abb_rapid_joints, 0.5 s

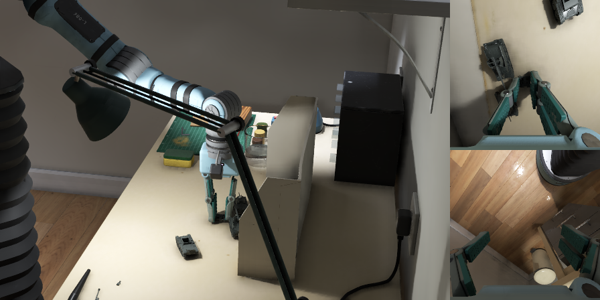R joints 31 24 82 22 -113 -3, 429 -354 100, 0 0 -100, 0 100 0, 120. L joints 33 31 52 26 -89 119, 422 455 23, 0 1 -100, -67 -74 0, 20. Torso joints 349. Camera 1554 -343 793, -74 53 -41, 57 82 2
T_ROB_R: MoveAbsJ [30.6,23.6,82.1,22.0,-113.3,-3.5], vmax, fine, tool0;
T_ROB_R: g_MoveTo 120.0;
T_ROB_L: MoveAbsJ [33.0,31.4,51.9,25.7,-89.1,119.0], vmax, fine, tool0;
T_ROB_L: g_MoveTo 19.9;
Set_torso [349.1];

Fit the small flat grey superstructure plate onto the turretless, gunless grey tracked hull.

T_ROB_R: MoveAbsJ [30.6,23.6,81.9,21.9,-113.2,-3.5], vmax, fine, tool0;
T_ROB_L: MoveAbsJ [32.7,33.7,60.2,27.8,-96.9,121.6], vmax, fine, tool0;
T_ROB_L: g_MoveTo 14.6;
